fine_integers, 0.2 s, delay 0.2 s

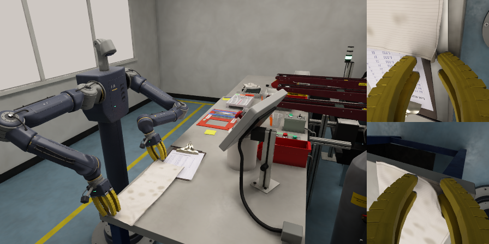R 390 -616 879, 37 -5 -93, -92 8 -38, 34. L 423 -138 882, 37 -5 -93, -92 9 -38, 32. Camera 973 -1339 1661, -29 88 -38, 95 31 -3
39032,-61631,87880,-19258,21170,-4331,3410,42255,-13834,88214,-19230,21159,-4268,3153

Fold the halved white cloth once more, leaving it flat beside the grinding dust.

37114,-61318,88890,-19254,21170,-4334,3245,40980,-13701,88541,-19227,21158,-4267,2982
